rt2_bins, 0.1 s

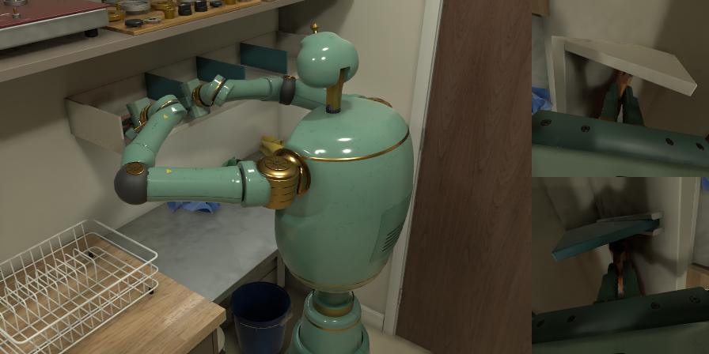R 583 33 1324, 91 0 -41, -41 0 -91, 9. L 583 230 1323, 91 0 -41, 41 0 91, 8. Base. Camera -600 1104 1919, 54 -70 -48, -79 -61 -1

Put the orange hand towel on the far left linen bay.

0 125 128 125 129 124 129 238 125 128 125 127 125 128 239 128 128 128
